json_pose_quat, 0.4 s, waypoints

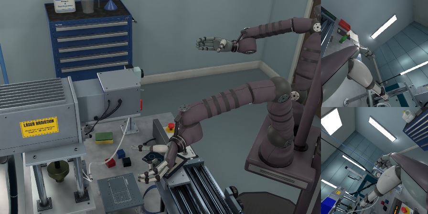R 531 -91 1284, 32 95 6, 95 -32 2, 114, tips 15 -24 137, 21 109 141, 4 109 141, -13 110 136, -28 111 118. L 443 815 1248, 76 64 -9, 65 -76 10, 114, tips 15 25 137, 24 -109 141, 6 -109 141, -9 -32 70, -23 -32 63. Camera -16 1635 2103, 35 -75 -56, -90 -44 3
{"right": {"position": [0.531, -0.091, 1.284], "rotation": [0.417, -0.553, -0.406, -0.596], "gripper": 0.114, "thumb": [0.015, -0.024, 0.137], "index": [0.021, 0.109, 0.141], "middle": [0.004, 0.109, 0.141], "ring": [-0.013, 0.110, 0.136], "little": [-0.028, 0.111, 0.118]}, "left": {"position": [0.443, 0.815, 1.248], "rotation": [0.201, -0.680, -0.286, -0.644], "gripper": 0.114, "thumb": [0.015, 0.025, 0.137], "index": [0.024, -0.109, 0.141], "middle": [0.006, -0.109, 0.141], "ring": [-0.009, -0.032, 0.070], "little": [-0.023, -0.032, 0.063]}}

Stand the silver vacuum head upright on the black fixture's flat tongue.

{"right": {"position": [0.532, -0.091, 1.284], "rotation": [0.417, -0.552, -0.406, -0.596]}, "left": {"position": [0.570, 0.773, 1.149], "rotation": [0.223, -0.731, -0.287, -0.578], "thumb": [0.015, 0.024, 0.137], "index": [0.023, -0.109, 0.141]}}
